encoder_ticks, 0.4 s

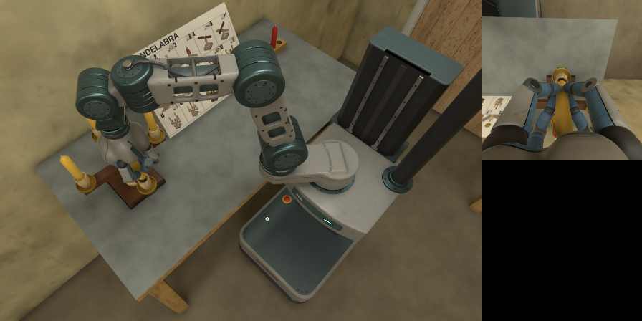R joints 41 -7 11 86 -1 83 10, 492 -319 247, 0 0 -100, 72 -69 0, 15, tips 0 -16 157, 17 0 157, 0 19 157, -18 0 157. Torso joints 595. Base. Camera 595 137 938, -37 -36 -86, -71 71 1
2517,1973,2168,3031,2037,2994,2164,15,0,-16,157,17,0,157,0,19,157,-18,0,157,595,0,0,2048

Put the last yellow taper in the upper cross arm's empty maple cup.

2518,1971,2169,3064,2041,2959,2158,1,0,-6,152,-1,0,147,0,1,147,-1,0,148,595,0,0,2048
